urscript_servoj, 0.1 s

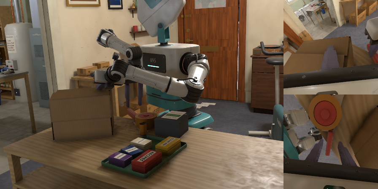R joints 118 -6 -102 91 -59 86 15, 327 63 99, -3 -17 -99, 97 -26 2, 52. L joints 74 42 -57 86 -53 71 -68, 502 41 209, -6 -90 -43, -96 17 -22, 0. Torso joints 309. Base. Camera 1144 1340 517, -55 -80 -24, -82 57 -6
servoj([2.0680, -0.1082, -1.7781, 1.5890, -1.0332, 1.4955, 0.2683]) # right
rq_move(151) # right
servoj([1.2948, 0.7246, -0.9936, 1.5057, -0.9185, 1.2406, -1.1935]) # left
rq_move(255) # left
set_torso([0.309])
set_base([0.000, 0.000, 0.0000])

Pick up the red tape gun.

servoj([2.0384, -0.1255, -1.8074, 1.5779, -1.0303, 1.4861, 0.2592]) # right
servoj([1.2930, 0.7197, -1.0111, 1.4995, -0.9379, 1.2494, -1.1914]) # left
set_base([0.000, 0.000, -0.0002])
